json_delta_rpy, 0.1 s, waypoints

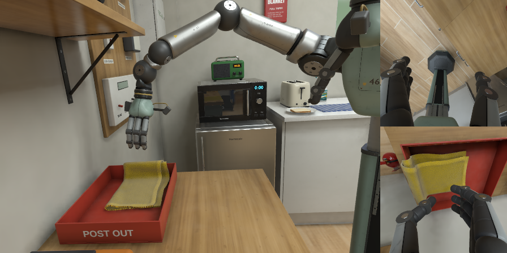R 606 -589 172, 23 2 -97, 69 70 18, 30, tips 0 -25 145, 23 23 147, 0 23 147, -23 23 147. L 485 -16 336, 0 0 -100, 0 -100 0, 126, tips 0 76 145, 23 -74 147, 0 -74 147, -23 -74 147. Camera 970 87 414, -64 -73 -26, -74 67 -7

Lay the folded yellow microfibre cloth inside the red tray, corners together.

{"right": {"position": {"x": 48.3, "y": 50.6, "z": 8.3}, "rotation": {"roll": 2.0, "pitch": -4.2, "yaw": -0.1}, "thumb": {"thumb_x": 0.0, "thumb_y": -0.7, "thumb_z": -0.2}, "index": {"index_x": 0.0, "index_y": 0.1, "index_z": 0.0}, "middle": {"middle_x": 0.0, "middle_y": 0.6, "middle_z": -0.1}, "ring": {"ring_x": 0.0, "ring_y": -0.6, "ring_z": 0.0}}, "left": {"position": {"x": 0.6, "y": 0.1, "z": -0.2}, "rotation": {"roll": -0.1, "pitch": -0.1, "yaw": 0.0}}}
